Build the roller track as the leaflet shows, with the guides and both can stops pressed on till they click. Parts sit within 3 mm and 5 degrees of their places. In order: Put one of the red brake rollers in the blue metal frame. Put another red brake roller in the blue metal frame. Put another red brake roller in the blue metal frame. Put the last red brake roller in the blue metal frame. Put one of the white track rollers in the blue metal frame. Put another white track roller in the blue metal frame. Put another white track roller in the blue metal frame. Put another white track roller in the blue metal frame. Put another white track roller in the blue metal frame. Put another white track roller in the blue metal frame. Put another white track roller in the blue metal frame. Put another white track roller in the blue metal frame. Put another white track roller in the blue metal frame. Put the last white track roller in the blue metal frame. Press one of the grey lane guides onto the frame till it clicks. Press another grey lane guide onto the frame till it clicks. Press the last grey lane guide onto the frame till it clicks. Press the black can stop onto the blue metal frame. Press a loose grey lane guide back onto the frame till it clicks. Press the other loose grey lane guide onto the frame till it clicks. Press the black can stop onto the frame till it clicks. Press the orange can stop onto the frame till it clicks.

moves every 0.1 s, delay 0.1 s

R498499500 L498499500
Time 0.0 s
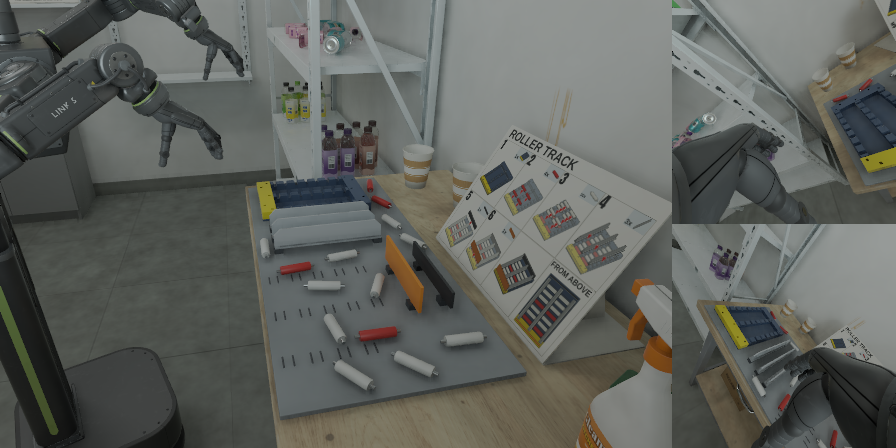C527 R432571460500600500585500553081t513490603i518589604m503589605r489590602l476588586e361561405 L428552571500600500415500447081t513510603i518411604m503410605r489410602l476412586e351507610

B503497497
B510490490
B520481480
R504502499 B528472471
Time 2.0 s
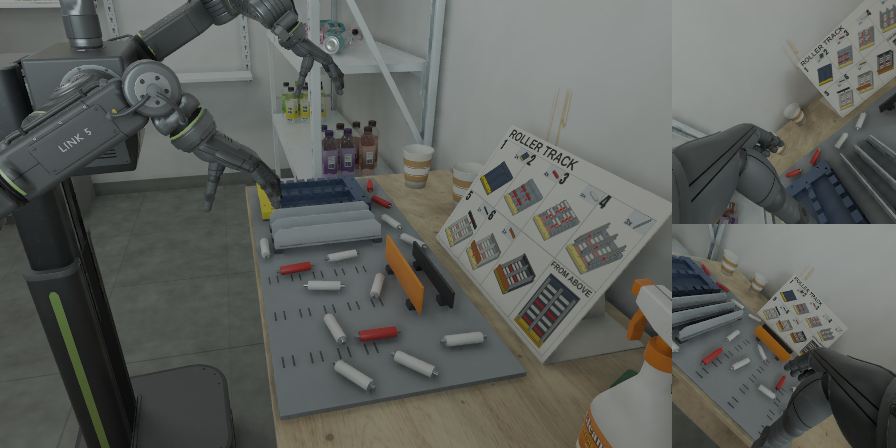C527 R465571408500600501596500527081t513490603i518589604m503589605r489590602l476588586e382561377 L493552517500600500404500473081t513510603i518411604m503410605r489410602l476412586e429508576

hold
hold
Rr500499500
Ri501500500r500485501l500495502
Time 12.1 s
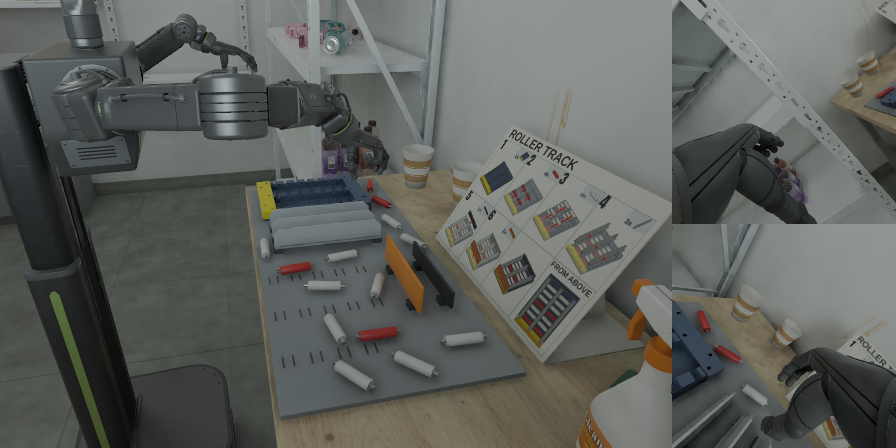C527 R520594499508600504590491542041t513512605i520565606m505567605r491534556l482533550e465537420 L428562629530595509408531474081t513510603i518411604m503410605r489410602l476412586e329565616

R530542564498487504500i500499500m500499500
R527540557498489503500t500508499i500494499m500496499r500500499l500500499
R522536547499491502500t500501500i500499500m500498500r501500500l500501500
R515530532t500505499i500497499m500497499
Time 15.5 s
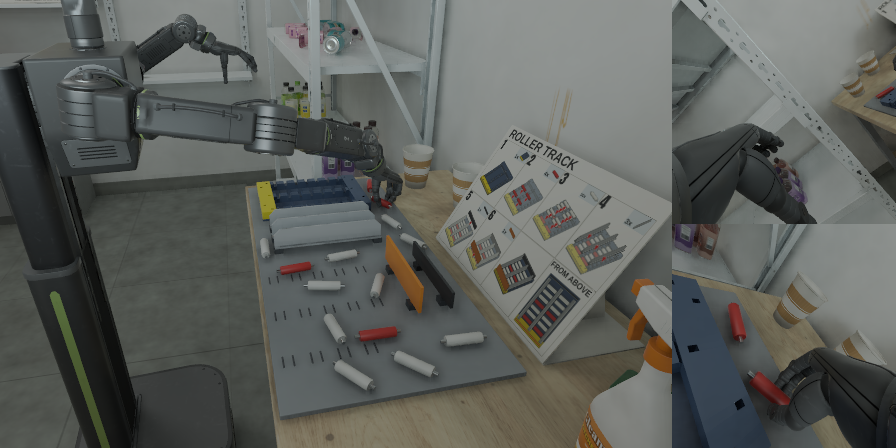C527 R534626529501600500580499560016t513524604i520553605m505553605r491534555l482533551e471558460 L428562629530595509408531474081t513510603i518411604m503410605r489410602l476412586e329565616

Ri500499500m500499500
Rt500506498i500498499m500499499r500500499l500500499
R499495499t501511497i499496498m500497498r500500497l501500498
R498486499t501512497i499495498m500495498
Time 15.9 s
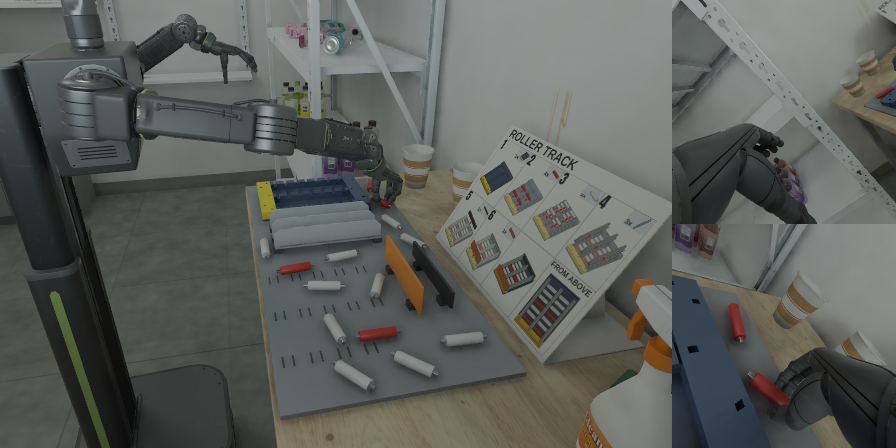C527 R534626529501600500580499560015t513525604i520552605m505552605r491534555l482533550e471558460 L428562629530595508408531474081t513510603i518411604m503410605r489410602l476412586e329565616

R493472500501501501500i499494498l501500498
R485457504502503501500r500500498l501500498
R470450509503508502500r500500498
R452451516504513503500r500500498l500500498e502462487
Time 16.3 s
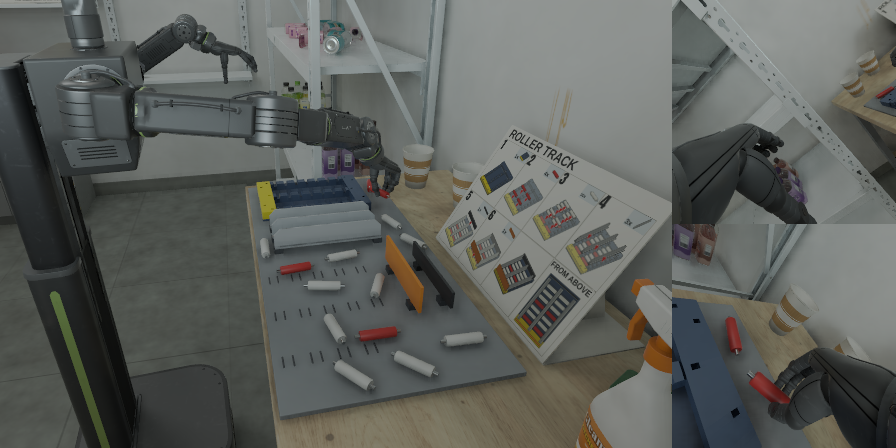C527 R531617530500600501581499558013t513526604i520552605m505552605r491534552l483533547e472553457 L428562629530595508408531474081t513510603i518411604m503410605r489410602l476412586e329565616

R436460521505518504500e501467493
R425472524507521504500r500500498l500500498e500475501
R420486525508522504500e499486508
R418499525508522504500e499498516
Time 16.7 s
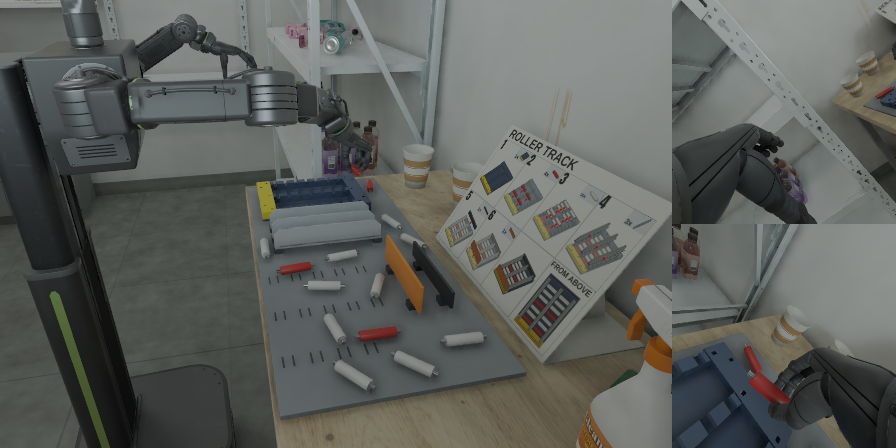C527 R508605539497600509592499538013t513526604i520552605m506552605r492533549l482533545e472541454 L428562629530595508408531474081t513510603i518411604m503410605r489410602l476412586e329565616

R424512523507519503500r500501498l500501498e499508524 Le503501502
R436525519506515502500e498517528
R454532514
R474531507502505501500
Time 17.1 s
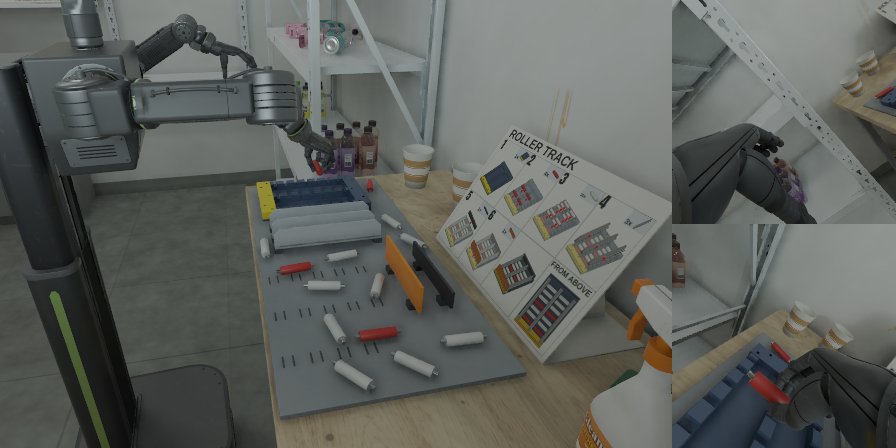C527 R487611546497599516598499521013t513526604i520552605m506552605r492534548l482534543e471545461 L428562629530595508408531474081t513510603i518411604m503410605r489410602l476412586e329565616

R488524502
Rr500501500l500501500
hold
hold
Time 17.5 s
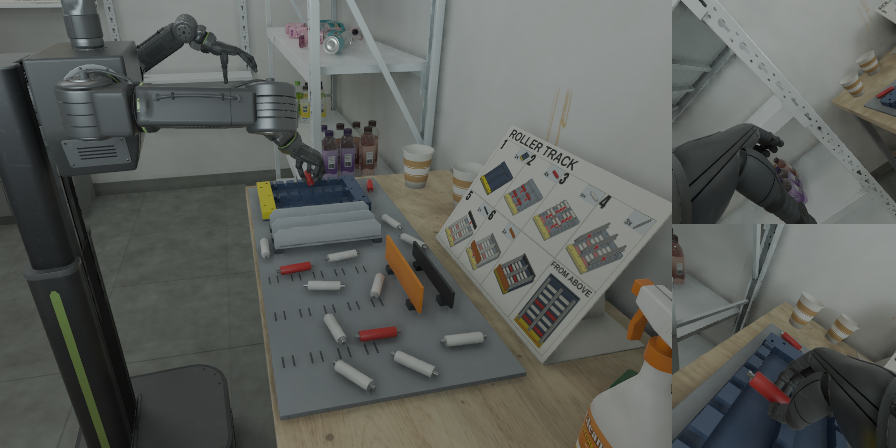C527 R484617547497599517598500519013t513526604i520552605m506552605r492535548l482535543e471549463 L428562629530595509408531474081t513510603i518411604m503410605r489410602l476412586e329565616

R499500499
Rr500501499
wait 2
R498503500
R498507501
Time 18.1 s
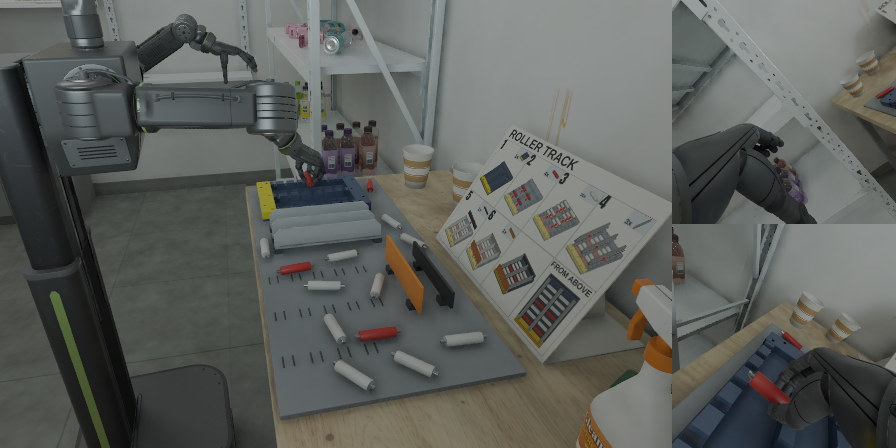C527 R484617547497599517598500519013t513526604i520552605m506552605r492536547l482535543e471550463 L428562629530595509408531474081t513510603i518411604m503410605r489410602l476412586e329565616

R498509501499501500500
R498509500
R499507497498500499500
R499505496496500499500
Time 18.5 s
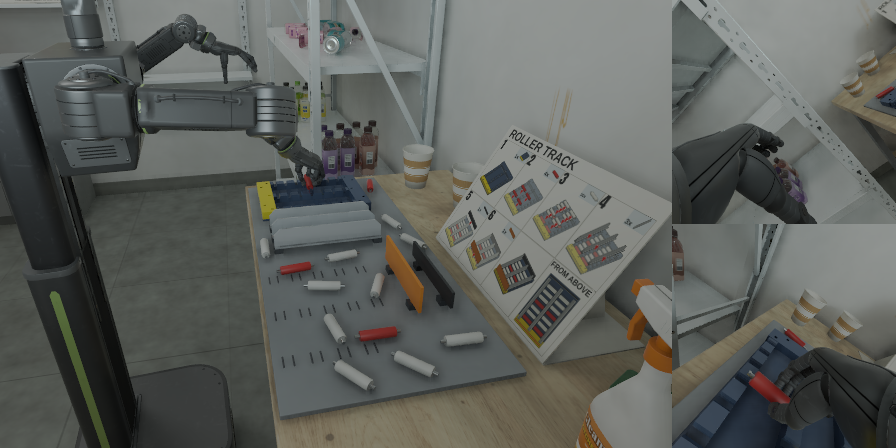C527 R484620548497599516598500518013t513526604i520552605m506552605r492536547l482535543e471551465 L428562629530595508408531474081t513510603i518411604m503410605r489410602l476412586e329565616

R499504496492500498500
R499504498488500497500
R499505500488500497500e495496522
R499505502490500498500e495497520
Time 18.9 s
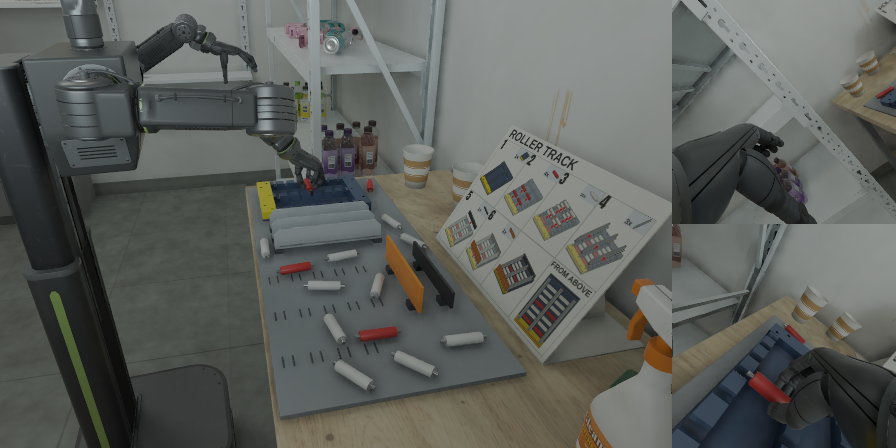C527 R484622547500600505598499519013t513526604i520552605m506552605r492536547l482535543e470551469 L428562629530595509408531474081t513510603i518411604m503410605r489410602l476412586e329565616

R499504501494500499500
hold
hold
hold
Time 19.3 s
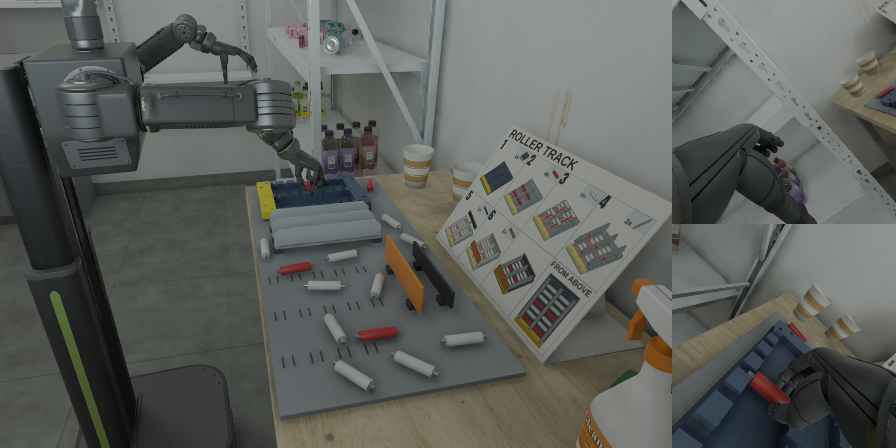C527 R484623547500600500598500519013t513526604i520552605m506552605r492536547l482535543e469551472 L428562629530595509408531474081t513510603i518411604m503410605r489410602l476412586e329566617

hold
Rt501508498i499496499
R499499499t500503499i500499499m500498499
Rt500499500i500501500m500501500
Rt500499500i500501500m500501500
Rt500498500i500502500m500502500
R499497499t500498500i500502500m500502500
R499489498t500495500i500506500m500506500r500499501l500500501
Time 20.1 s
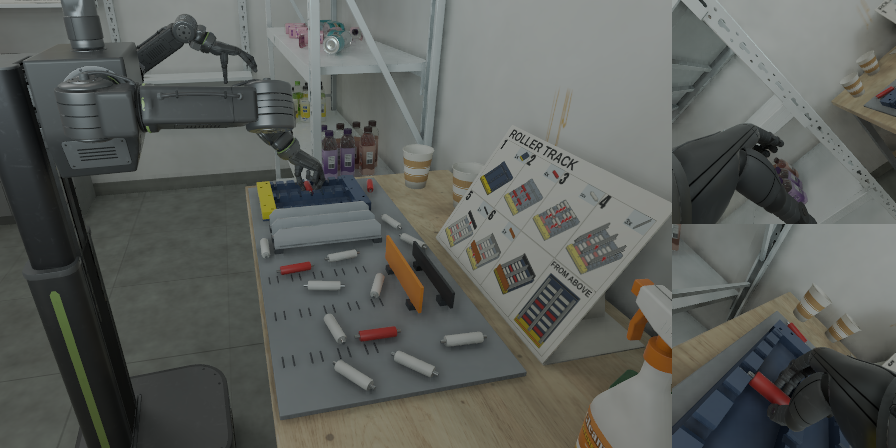C527 R484623547500600500598500519018t513524604i520554605m506554605r492536547l482535543e469551473 L428562629530595508408531474081t513510603i518411604m503410605r489410602l476412586e329566617

R499479495500498500500t500495500i500506500m500506500r500497503l500499503e502480497
R499468482500491500500t500496500r500499505e505462480
R499461465500481500500i500502500r500499504l501499504
R498462446500471500500
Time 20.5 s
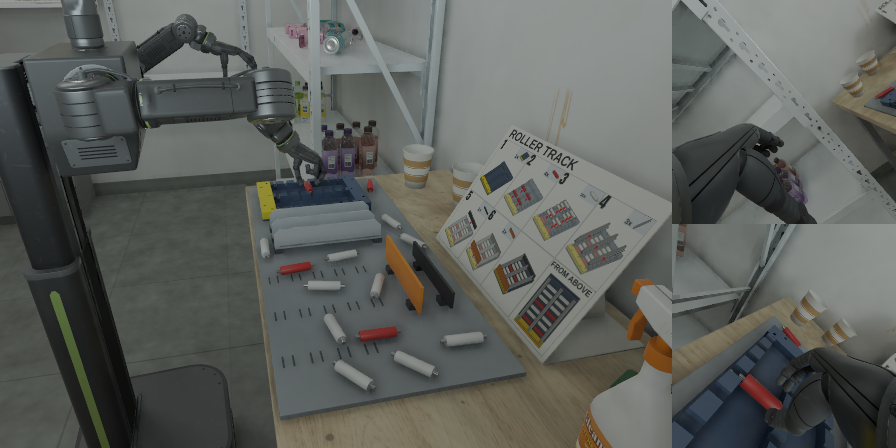C527 R484617545501600500597499524029t513519604i520560605m506560605r492534551l481534546e470545471 L428562629530595508408531474081t513510603i518411604m503410605r489410602l476412586e329565616

R498467432500464500500r500500502l501499502
R497475424500460500500r500500502l500499502
R495481421500458501500
R495487420499457501500r500500502
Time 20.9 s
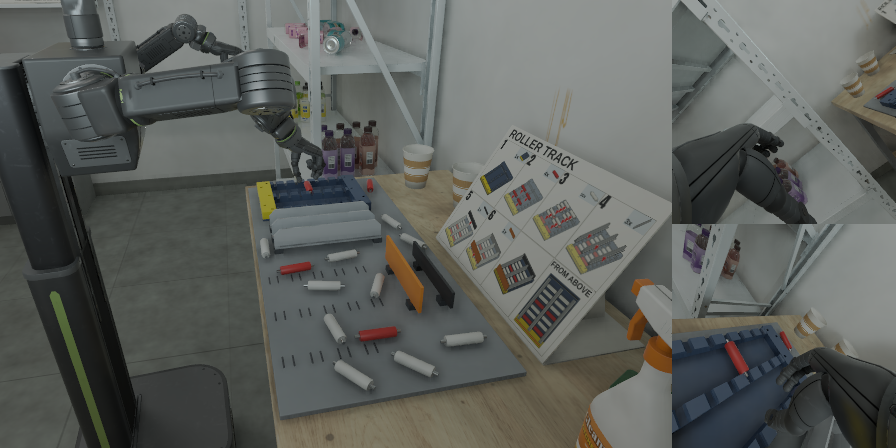C527 R484607524501600500581499559030t513518604i520560605m506560605r492534554l482533549e471534444 L428562629530595508408531474081t513510603i518411604m503410605r489410602l476412586e329565616

R495491420499457501500e463493404
R496494421500457501500e457508411
R497496422501458501500e453517420
R498500420502458501500
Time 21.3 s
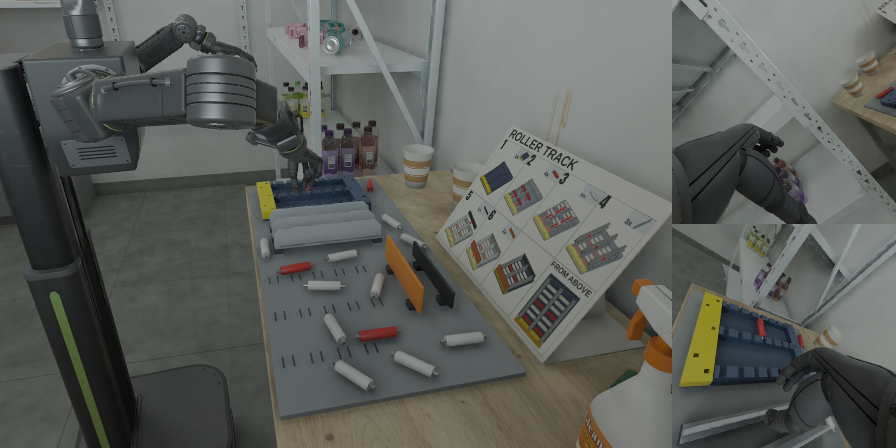C527 R482604495500600498539501592030t513518604i520560605m506560605r492534555l482533550e457533406 L428562629530595508408531474081t513510603i518411604m503410605r489410602l476412586e329565616

R498504419502458501500
R497509417502457501500
R496514417502458501500
R496520423502463501500
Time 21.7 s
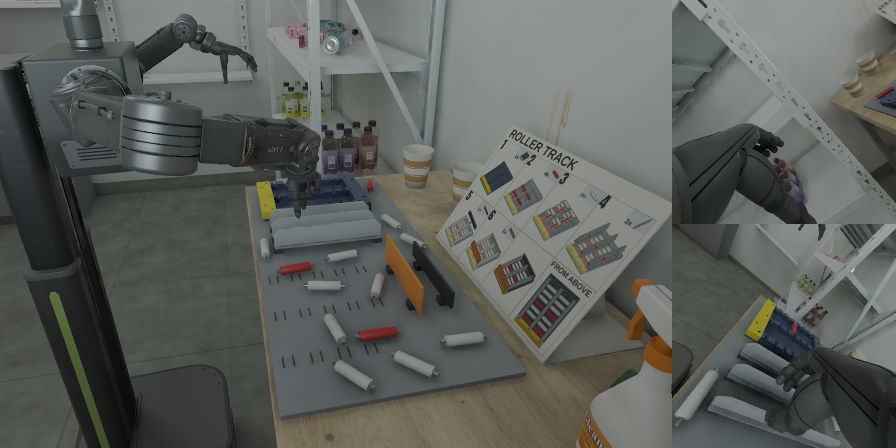C527 R482607469500600499494501600030t513518604i520560605m506560605r492534555l482533550e442542390 L428562629530595508408531474081t513510603i518411604m503410605r489410602l476412586e329566616

R496526433501471501500
R497527453500482501500e491508493
R498526472e498504498
R498519487e502502501
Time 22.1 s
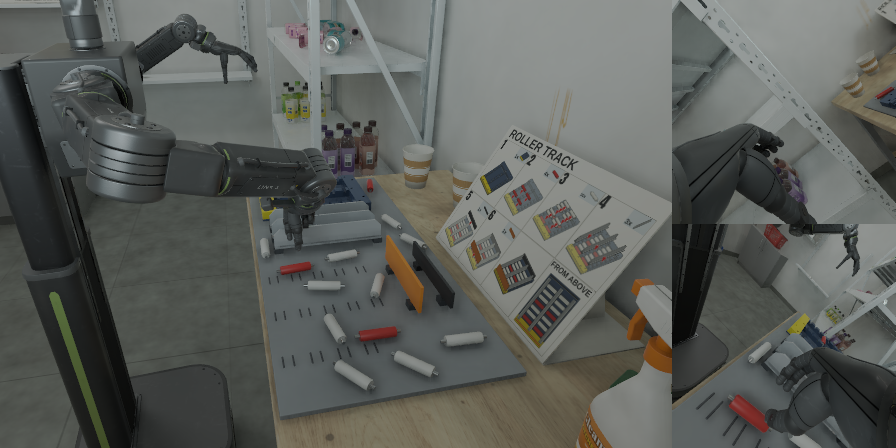C527 R481614452500600501471499596030t513518604i520560605m506560605r492534555l482533550e437545386 L428562629530595509408531474081t513510603i518411604m503410605r489410602l476412586e329565616

Re502501501
hold
hold
hold
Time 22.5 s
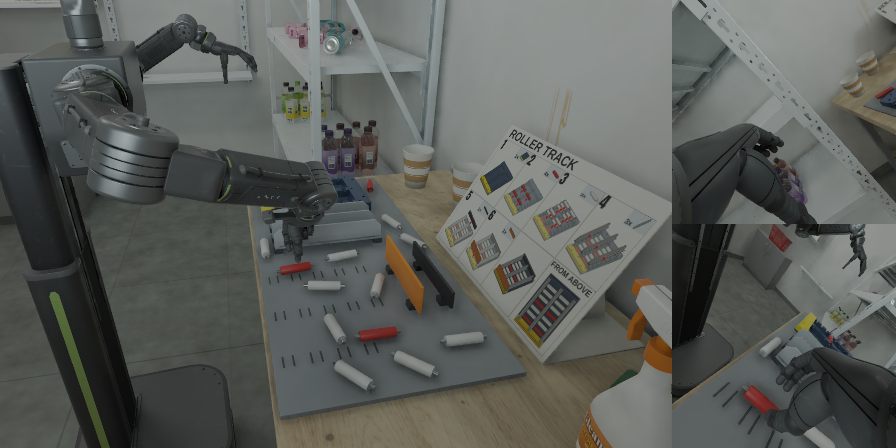C527 R481617450499600500469500595030t513518604i520560605m506560605r492534555l482533550e438546387 L428562629530595509408531474081t513510603i518411604m503410605r489410602l476412586e329565616

hold
hold
hold
R499500501
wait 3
R499506500
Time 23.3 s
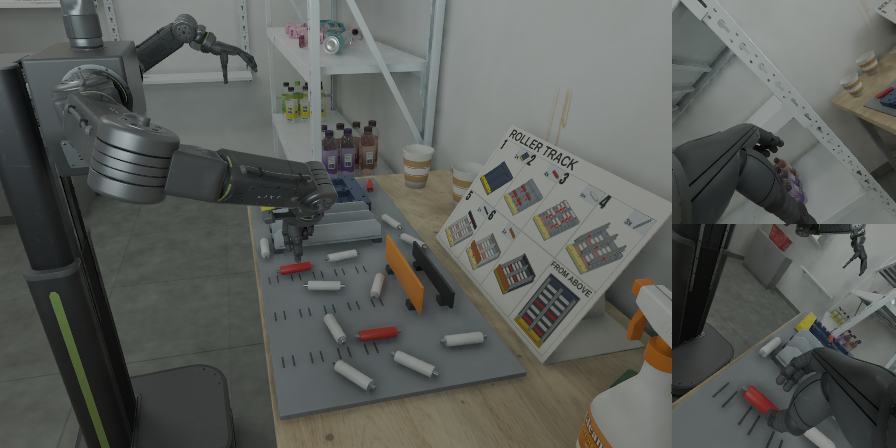C527 R481618451499600500469500595030t513518604i520560605m506560605r492534555l482533550e438546387 L428562629530595509408531474081t513510603i518411604m503410605r489410602l476412586e329565616

R499512500
R499518499
R499520499
R499518500
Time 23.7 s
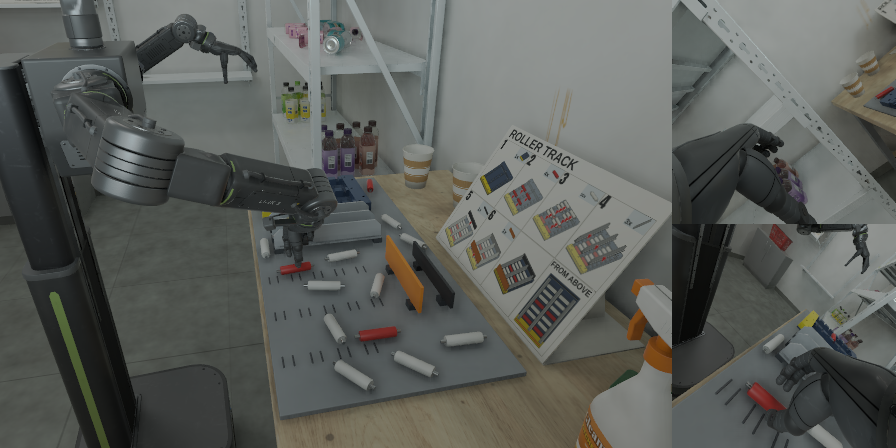C527 R481622451499600500469500595030t513518604i520560605m506560605r492534555l482533550e439547387 L428562629530595509408531474081t513510603i518411604m503410605r489410602l476412586e329565616

R499513500
hold
hold
hold
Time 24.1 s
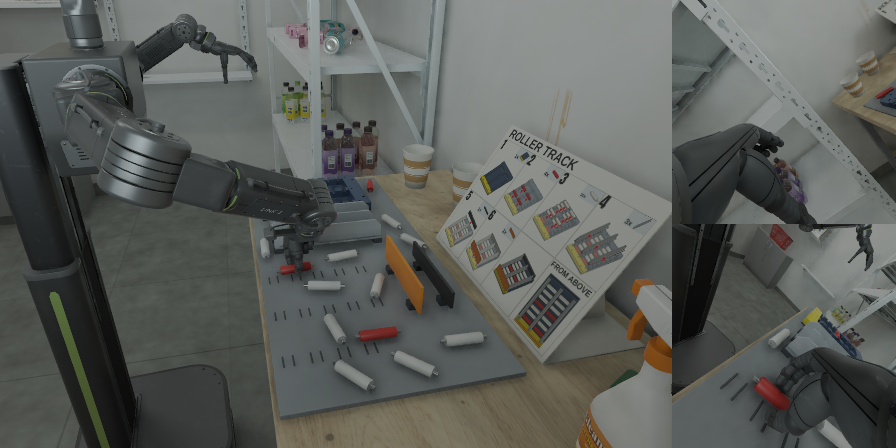C527 R481626451499600500469500595030t513518604i520560605m506560605r492534555l482533550e440548388 L428562629530595509408531474081t513510603i518411604m503410605r489410602l476412586e329565616

hold
R499500500t500503500i500498500m500497500
Rt500505500i500496500m500495500
Ri500496500m500495500
R499500499t500504500i500496500m500495500
Rt500504500i500496500m500495500
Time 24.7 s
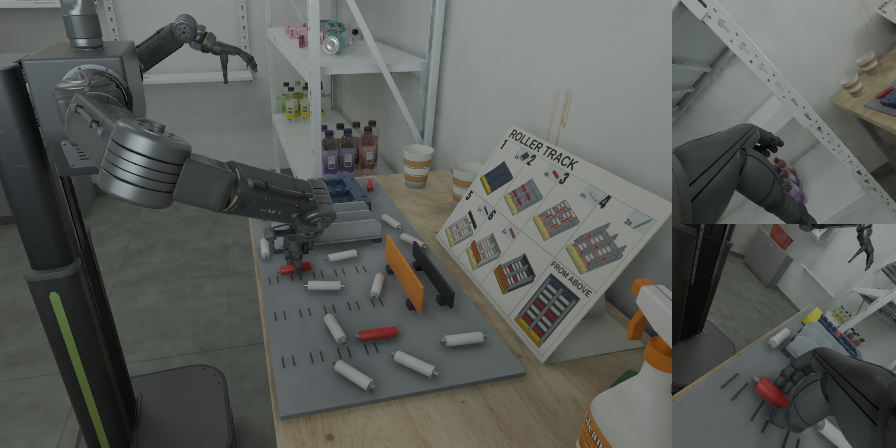C527 R481626451499600500469500595021t513522604i520557605m506556605r492534555l482533550e440548388 L428562629530595509408531474081t513510603i518411604m503410605r489410602l476412586e329565616

Ri500496500m500495500
Rt500504500i500495500
Rt500499500i500495500m500500499
Rt500502499i500499500m499498499
